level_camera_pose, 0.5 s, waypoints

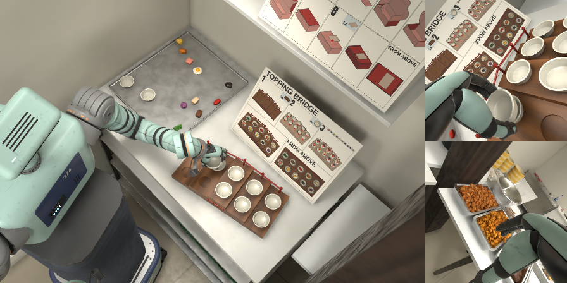R -175 1164 98, 0 100 0, 90 0 -44, 81, tips 13 -10 103, 18 89 104, 3 89 105. L 47 1336 632, 0 100 0, -91 0 -41, 46, tips 13 -11 105, 18 -70 105, 3 -70 105. Base. Camera 1448, 3 88 47, 100 -3 0
R456791274500600500590500456081t500500500i500500500m500500500 L512834408500600500409500459046t500500500i500500500m500500500 B500500500

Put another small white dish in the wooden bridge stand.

L505842396500600500405500470032t501489499i500505500m501504500
